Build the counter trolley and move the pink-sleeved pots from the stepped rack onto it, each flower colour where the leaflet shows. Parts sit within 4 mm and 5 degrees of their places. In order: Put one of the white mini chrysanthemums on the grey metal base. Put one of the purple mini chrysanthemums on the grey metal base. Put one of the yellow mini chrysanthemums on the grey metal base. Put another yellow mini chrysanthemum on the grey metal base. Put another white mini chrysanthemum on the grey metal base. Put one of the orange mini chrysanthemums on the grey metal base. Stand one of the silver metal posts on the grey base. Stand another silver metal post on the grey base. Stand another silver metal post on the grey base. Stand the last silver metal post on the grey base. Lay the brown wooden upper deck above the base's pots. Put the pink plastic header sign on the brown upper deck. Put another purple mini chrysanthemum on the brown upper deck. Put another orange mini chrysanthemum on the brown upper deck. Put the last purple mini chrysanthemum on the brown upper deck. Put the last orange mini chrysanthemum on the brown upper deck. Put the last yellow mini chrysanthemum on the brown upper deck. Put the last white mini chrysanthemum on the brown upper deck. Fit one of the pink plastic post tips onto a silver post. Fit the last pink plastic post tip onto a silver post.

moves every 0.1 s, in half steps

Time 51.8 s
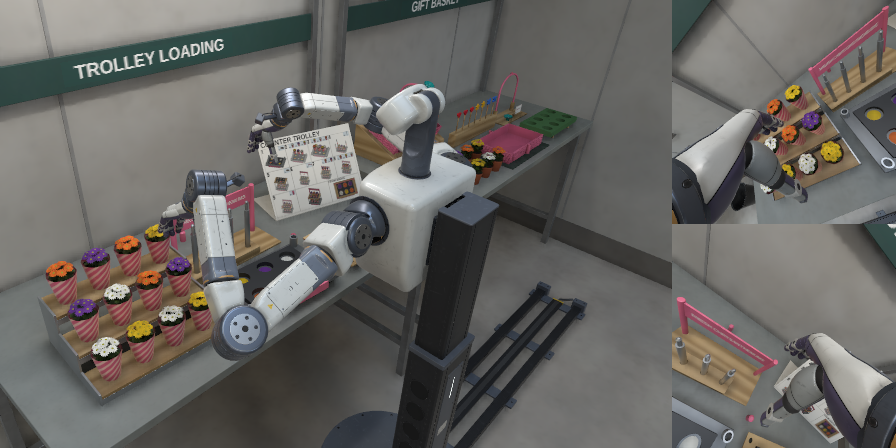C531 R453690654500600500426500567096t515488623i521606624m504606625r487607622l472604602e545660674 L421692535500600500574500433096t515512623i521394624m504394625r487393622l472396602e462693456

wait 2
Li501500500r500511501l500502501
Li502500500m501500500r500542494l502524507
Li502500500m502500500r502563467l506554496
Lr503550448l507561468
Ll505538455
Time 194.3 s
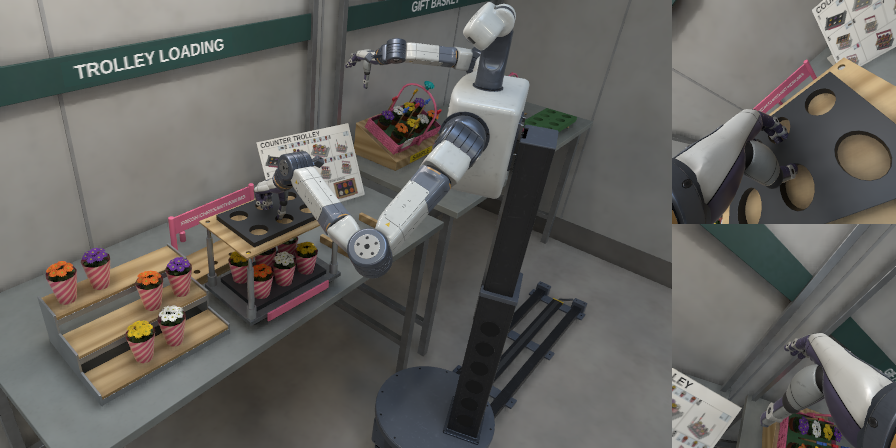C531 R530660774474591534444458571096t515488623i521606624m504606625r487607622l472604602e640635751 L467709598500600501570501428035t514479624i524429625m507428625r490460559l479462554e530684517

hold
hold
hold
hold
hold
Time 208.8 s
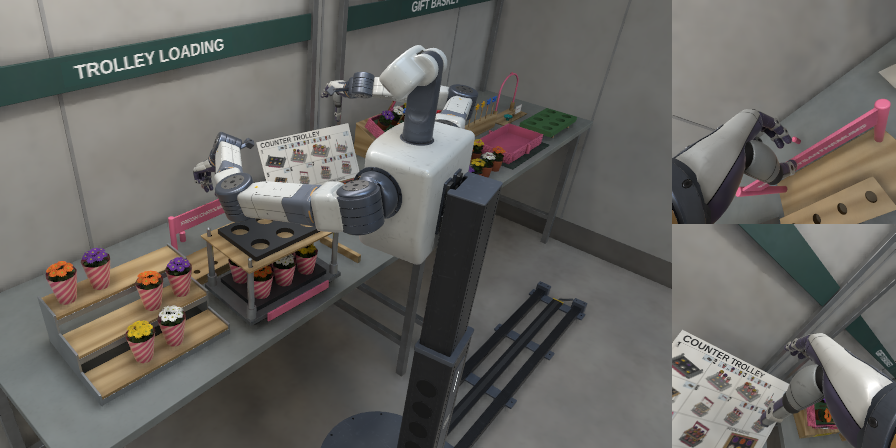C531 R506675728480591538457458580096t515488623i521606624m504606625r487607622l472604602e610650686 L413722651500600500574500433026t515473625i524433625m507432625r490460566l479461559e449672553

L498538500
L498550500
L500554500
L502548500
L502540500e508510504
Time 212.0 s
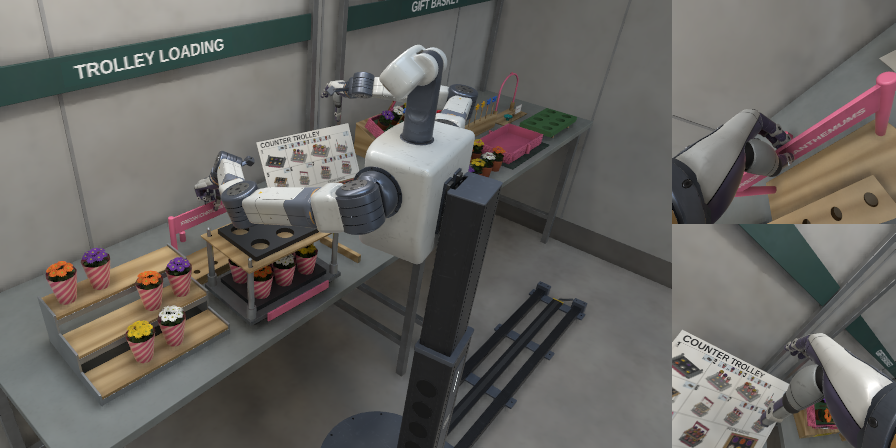C531 R506675728480591538457458580096t515488623i521606624m504606625r487607622l472604602e610650686 L413737651500600500574500433001t515461624i524446626m506445625r490460562l480462554e452677554

L500472500
L500442500
L498416500
L500408498
L502420500
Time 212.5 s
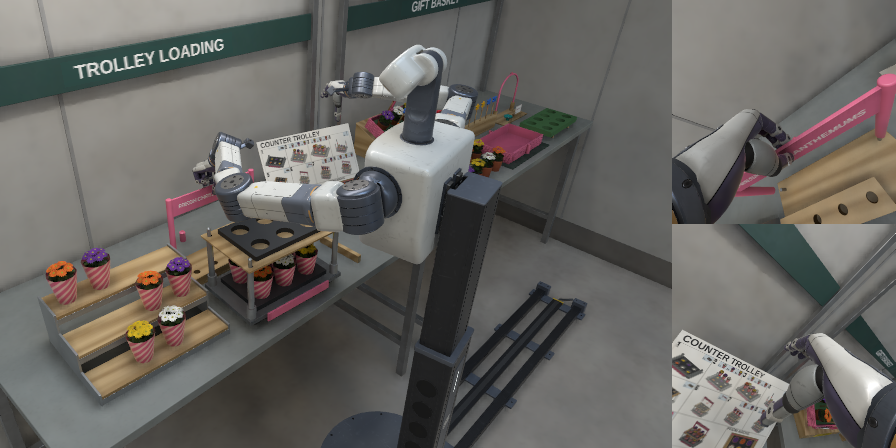C531 R506675728480591538457458580096t515488623i521606624m504606625r487607622l472604602e610650686 L412720651500600500574500433001t515461624i524446626m506445625r490460562l480462554e449671553

L502444500
L500470500
hold
hold
hold
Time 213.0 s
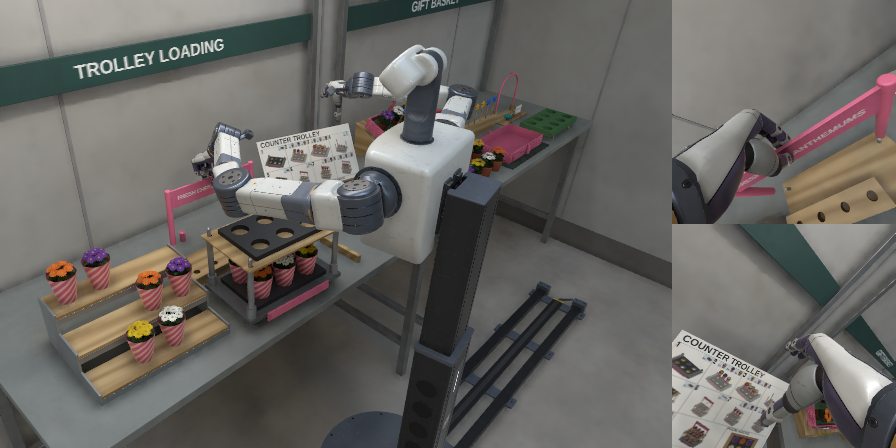C531 R506675728480591538457458580096t515488623i521606624m504606625r487607622l472604602e610650686 L412715651500600500574500433001t515461624i524446626m506445625r490460562l480462554e448668552

L515480489
L528460476e478482465
L538440464
L549430455500502500500
L553422451
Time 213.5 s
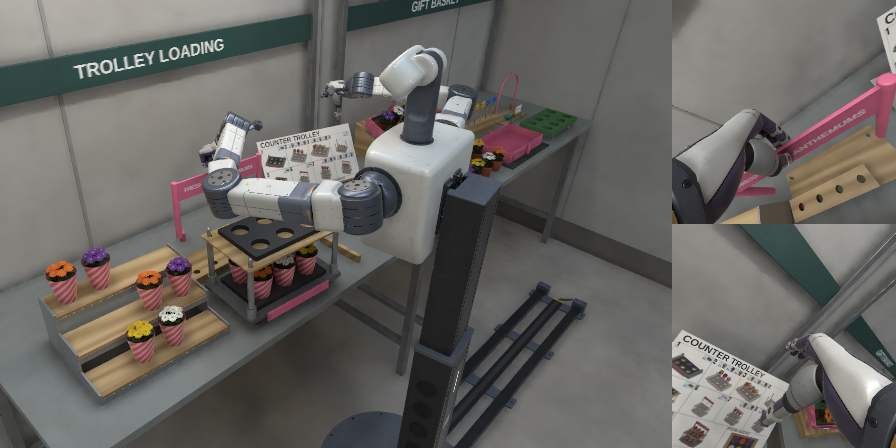C531 R506675728480591537457458580096t515488623i521606624m504606625r487607622l472604602e610650686 L421702642499600501573501432001t515461624i524446626m506445625r490460562l480462554e443664544

L555422449500504498500
L555424449
L555424449500502500500e484466461
L557426449500502500500e486462463
L557426447500504500500
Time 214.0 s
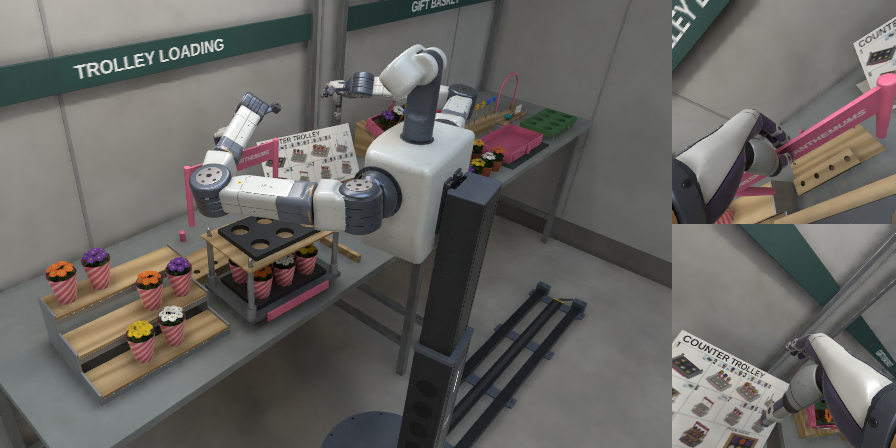C531 R506675728480591537457458580096t515488623i521606624m504606625r487607622l472604602e610650686 L436682629499600502572502431001t515461624i524446626m506445625r490460562l480462554e438656533

L559432446
L559438446500502498500
L551454453500502498500
L543474461
L528500474498502500500
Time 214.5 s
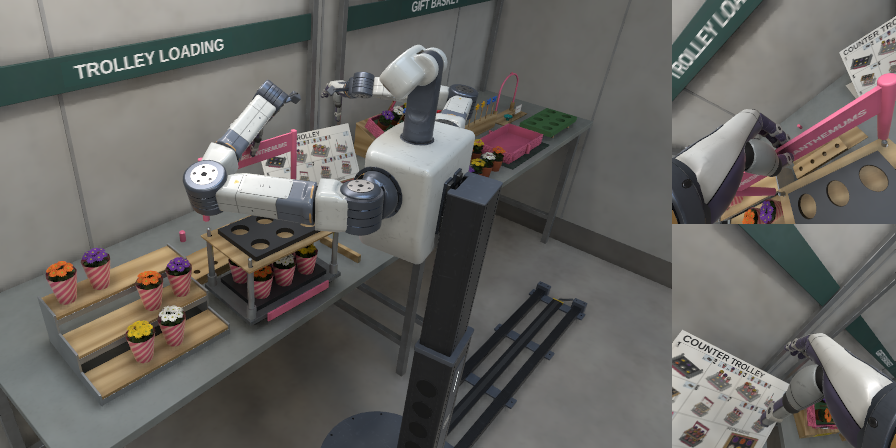C531 R506675728480591537457458580096t515488623i521606624m504606625r487607622l472604602e610650686 L449670617499600503571503429001t515461624i524446626m506445625r490460562l480462554e437651526

L513518487
L504518496
L502506500
hold
hold
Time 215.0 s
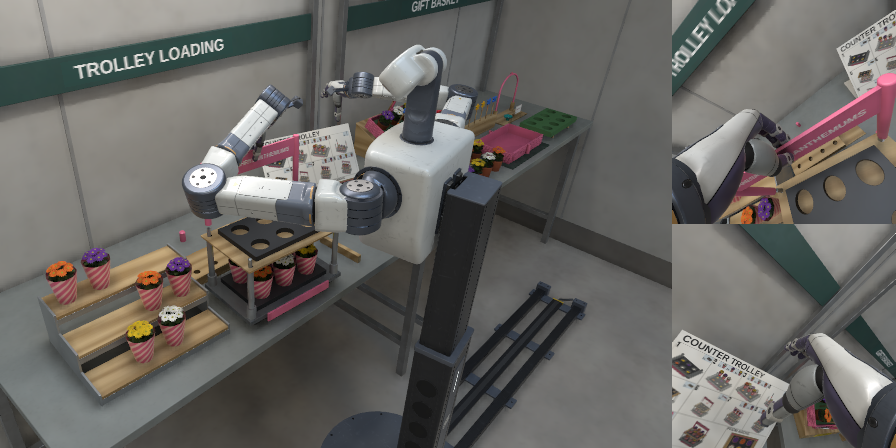C531 R506675728480591538457458580096t515488623i521606624m504606625r487607622l472604602e610650686 L450673616499600502570502429001t515461624i524446626m506445625r490460562l480462554e436653525

hold
L502504500502500500500
L502508500504500500500
L502512498
L500512498502500500500
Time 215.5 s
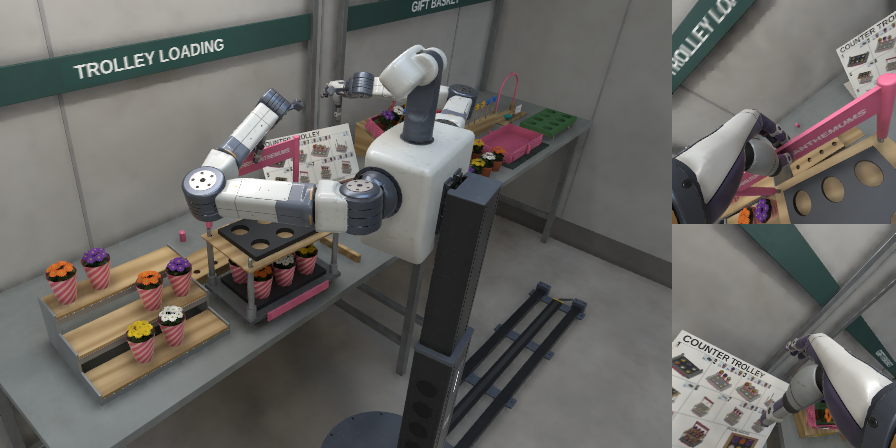C531 R506675728480591538457458580096t515488623i521606624m504606625r487607622l472604602e610650686 L451674616499600504570503429001t515461624i524446626m506445625r490460562l480462554e436654524

L500510498
L500510500
L502510500
L500512500
L500512500
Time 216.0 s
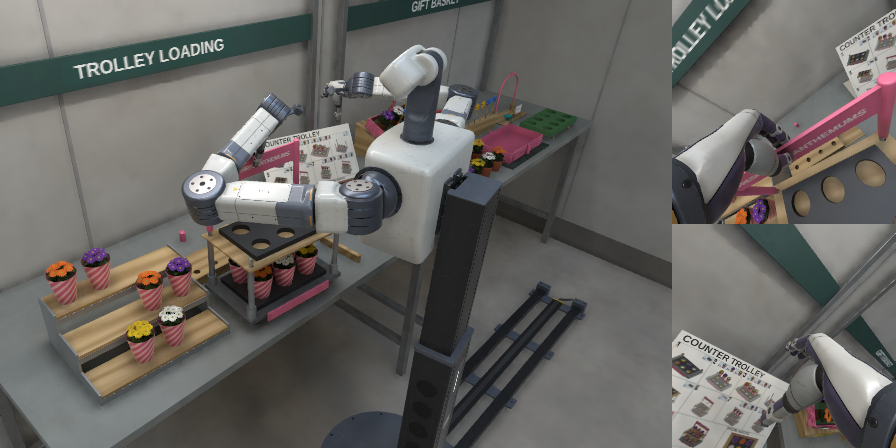C531 R506675728480591538457458580096t515488623i521606624m504606625r487607622l472604602e610650686 L451678616499600504570504429001t515461624i524446626m506445625r490460562l480462554e436656523

L500510500
L500510500
L500510500
L502510500
L502510500
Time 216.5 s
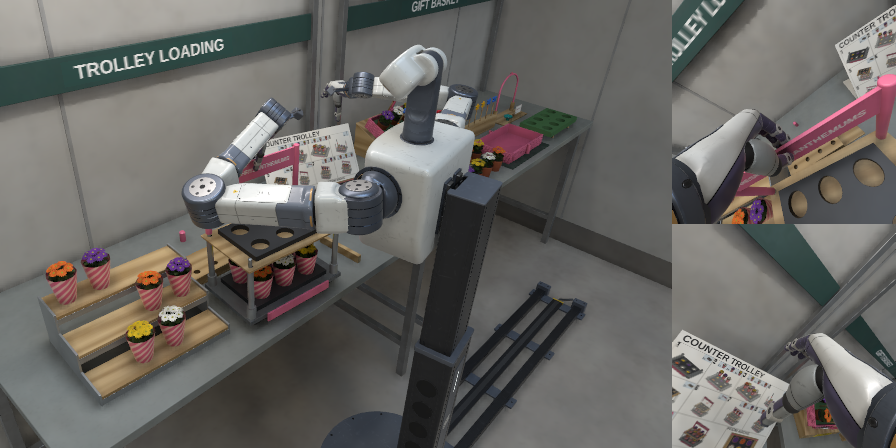C531 R506675728480591538457458580096t515488623i521606624m504606625r487607622l472604602e610650686 L451681616499600504570504429001t515461624i524446626m506445625r490460562l480462554e436658523

L500512500e500498498
L500510500
L500506500
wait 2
Lt502484494i498508497m500507497l499500500
Lt501494498i499503499m500503499l499500500
Lt500501500i500499500m500499500l501500500
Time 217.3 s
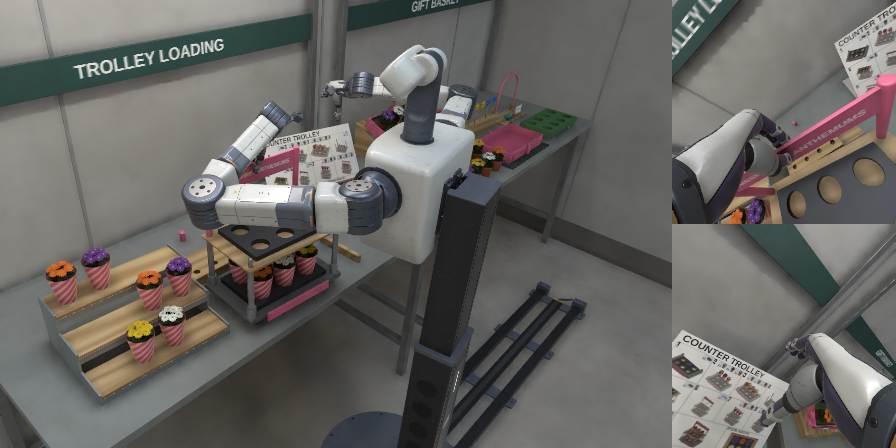C531 R506675728480591538457458580096t515488623i521606624m504606625r487607622l472604602e610650686 L451683616499600504570504429001t515462624i524445626m507445625r490460562l478462554e436658522

Lt500503500i500497500m499497500l501500500
Lt500504500i500495500m500495500
Lt500512500i501485500m500487500r500500502l500500501
Lt500510500i500489500m500490500l500499503
Li500494500m500494500r500500502l500500502
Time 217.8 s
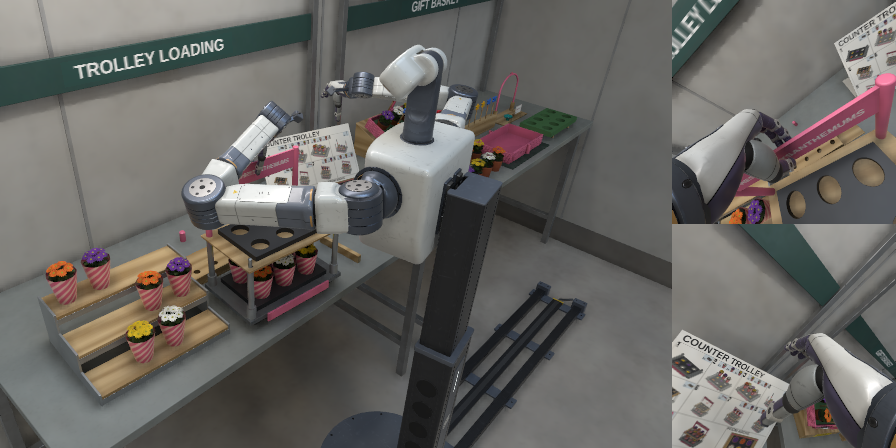C531 R506675728480591538457458580096t515488623i521606624m504606625r487607622l472604602e610650686 L451683616499600504570504429024t515472625i524433626m506433625r490460563l479462556e436658522

Lt500502500r500500502l500500502
Lr500500502
Li500501499r500500502
Ll500499501
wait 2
L500472500t500510500i500489500m500490500l500499501
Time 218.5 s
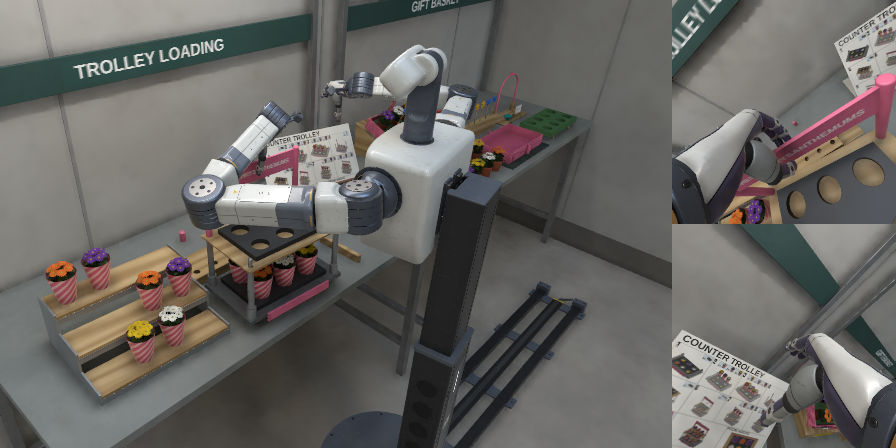C531 R506675728480591538457458580096t515488623i521606624m504606625r487607622l472604602e610650686 L451682616499600504570504429027t515474625i524433625m506432625r490460566l478461559e436658522

L498446498t500522500i500477500m500478500
L492434496500500502500t500525500i500474500m500475500
L481438487498504502500
L456448469496510506500
L431464452496514508500
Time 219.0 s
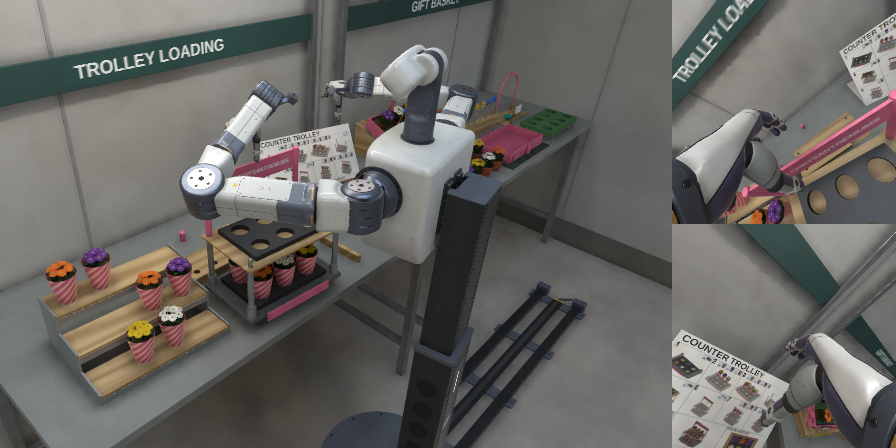C531 R506675728480591537457458580096t515488623i521606624m504606625r487607622l472604602e610650686 L446668613497600503568504427080t515500625i524405625m506406625r490460566l478461559e436651520

L417480443495516510500
L412494438495518512500e499500420
L412504438493520512500
L414508441493518510500
L414512441493518510500
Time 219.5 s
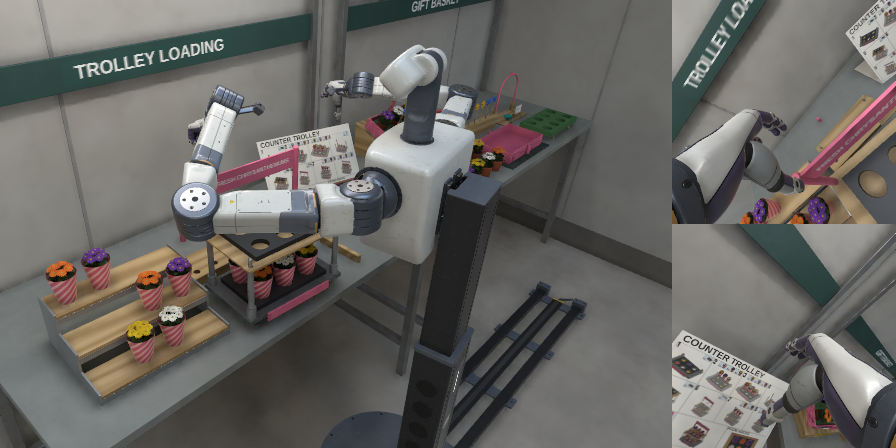C531 R506675728480591538457458580096t515488623i521606624m504606625r487607622l472604602e610650686 L421667595487599499553506415081t515501625i524405625m506405625r490460566l478461559e436651500

L414516441495518512500
L414522441495518512500
L414524441493518512500
L416526441493518512500
L416530441493518512500e512506461
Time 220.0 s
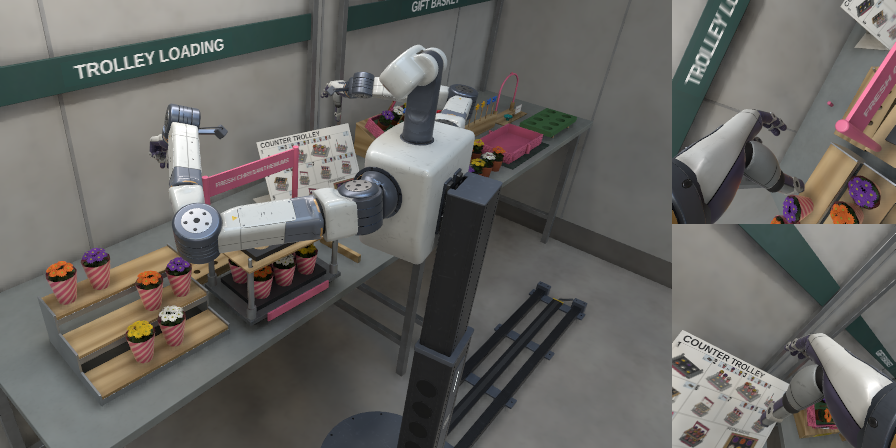C531 R506675728480591538457458580096t515488623i521606624m504606625r487607622l472604602e610650686 L397673579476597496537506407081t515501625i524405625m506405625r490460566l478461559e439655486

L418534441495518512500
L417536443495518510500
L419542443493518510500
L419544443493516512500
L421548445495516512500
